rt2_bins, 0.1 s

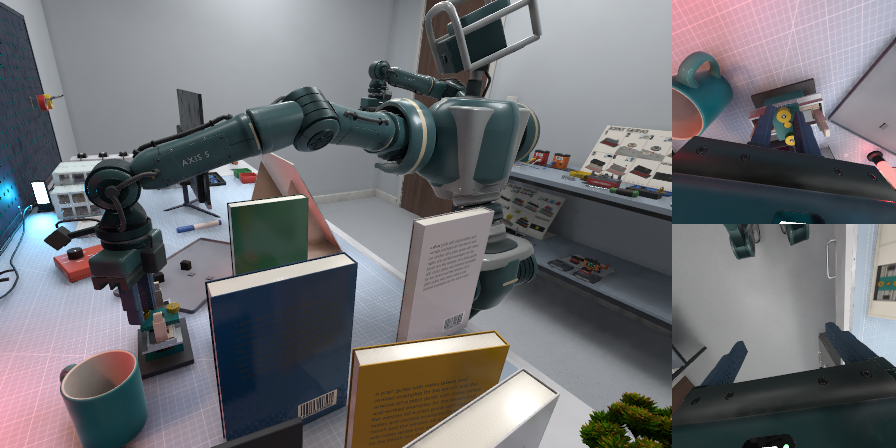R 416 15 289, 0 0 -100, 0 100 0, 110. L -58 801 89, 0 0 -100, 87 -50 0, 27. Base. Camera -589 766 432, 79 -48 -38, -50 -86 5

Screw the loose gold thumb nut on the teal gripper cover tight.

0 128 128 128 128 128 128 0 128 128 128 128 128 128 193 128 128 128
